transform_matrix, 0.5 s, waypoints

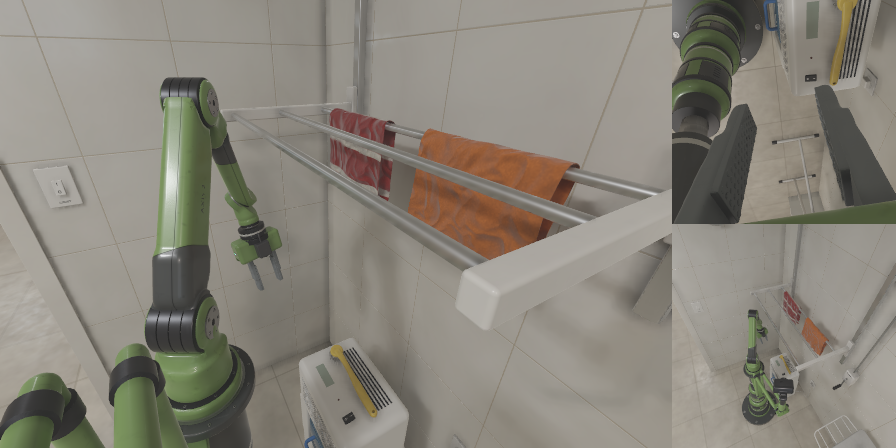R 188 238 915, 14 -20 -97, 98 18 10, 44. Camera 43 -399 1416, 42 78 -46, 88 -47 0
matrix: -0.158 0.977 0.141 0.188 0.963 0.184 -0.199 0.238 -0.220 0.104 -0.970 0.915; gripper: 0.044

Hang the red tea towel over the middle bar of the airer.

matrix: -0.227 0.956 0.187 0.138 0.969 0.202 0.144 0.215 0.099 0.214 -0.972 1.113
